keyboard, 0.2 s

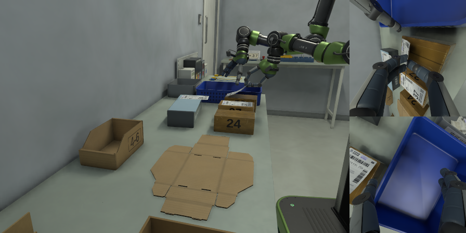R 299 242 1427, -37 93 4, -27 -15 95, 126, tips 0 -76 145, 12 74 146, -12 74 146. L 352 244 1272, -69 69 24, 65 73 -23, 0, tips 0 5 145, 12 -6 147, -12 -7 146. Base. Camera 374, 0 30 95, 100 1 0

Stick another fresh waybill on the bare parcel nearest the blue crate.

L> d6 f13 s3 k1 l2
